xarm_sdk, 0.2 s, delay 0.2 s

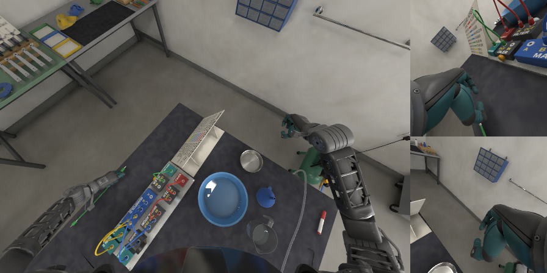R 469 -348 381, 4 16 -99, 97 -24 0, 12, tips 17 28 107, 17 66 107, 7 44 74, -10 41 66. L 283 514 81, 22 0 -98, -64 75 -15, 11, tips 18 -28 106, 17 -66 108, 7 -44 74, -10 -40 67. Base. Head 0 69. Camera 216 0 947, 36 0 -93, 0 -100 0
right.set_servo_cartesian([469.0, -347.5, 381.4, 179.8, -9.4, 75.9])
right.set_gripper_position(107)
right.move_thumb(17.3, 27.9, 106.6)
right.move_index(17.3, 66.3, 107.4)
right.move_middle(6.5, 43.6, 74.2)
right.move_ring(-10.2, 40.5, 65.7)
left.set_servo_cartesian([282.7, 514.4, 81.5, -171.5, 9.3, -138.3])
left.set_gripper_position(102)
left.move_thumb(17.7, -28.1, 106.2)
left.move_index(17.4, -65.6, 107.6)
left.move_middle(6.5, -43.6, 74.2)
left.move_ring(-9.8, -39.8, 66.5)
base.move(0.0, 0.0, 0.0)
head.move(0.0, 68.7)

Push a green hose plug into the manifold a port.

right.set_servo_cartesian([468.8, -347.7, 381.2, 179.8, -9.4, 75.9])
right.set_gripper_position(102)
right.move_thumb(17.3, 28.0, 106.6)
right.move_index(17.2, 66.2, 107.3)
right.move_middle(6.5, 43.7, 74.3)
right.move_ring(-10.2, 40.7, 64.9)
left.set_servo_cartesian([302.0, 530.2, 64.0, -171.8, -5.5, -98.8])
left.set_gripper_position(104)
left.move_thumb(17.7, -27.3, 106.4)
left.move_index(17.4, -65.4, 107.6)
left.move_middle(6.5, -43.7, 74.4)
left.move_ring(-9.7, -39.8, 66.4)
